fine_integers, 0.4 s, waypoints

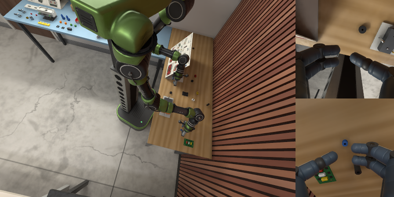R 521 -137 46, 0 0 -100, -10 99 0, 21, tips 0 -20 129, 12 18 131, -12 18 131. L 252 174 150, -5 9 -99, 39 -91 -10, 16, tips 0 17 130, 12 -16 130, -12 -16 130. Base. Camera 254 -494 1069, -11 39 -91, 86 50 11
52080,-13745,4585,1586,-31351,26,2134,0,-2003,12909,1152,1838,13073,-1151,1844,13055,25249,17432,14964,-29816,-6119,453,1562,0,1703,12985,1152,-1564,13021,-1151,-1574,13036,0,0,0

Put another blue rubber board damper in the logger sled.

51774,-13885,185,1131,-31376,-18,2115,0,-2010,12903,1151,1806,13061,-1152,1813,13049,25204,17440,14973,-29815,-6120,445,1563,0,1760,12993,1151,-1604,13024,-1152,-1545,13038,3,-7,-1
